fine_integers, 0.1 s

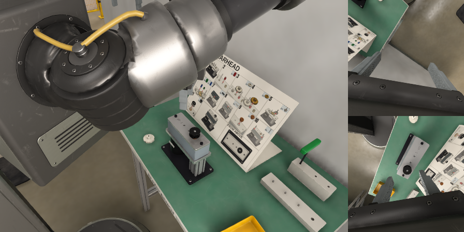R 369 -208 1132, -1 0 -100, 95 30 0, 60. L 582 188 1256, 0 0 -100, 0 100 0, 110. Base. Camera -92 -473 1554, 61 41 -68, 55 -83 0
36904,-20833,113196,-18583,-25264,27,6022,58240,18807,125644,0,-31415,3,11000,0,0,0

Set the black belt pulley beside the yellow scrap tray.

37109,-21666,111143,-20738,-23593,-16,6022,58214,18815,125617,0,-31414,2,11000,2,0,1
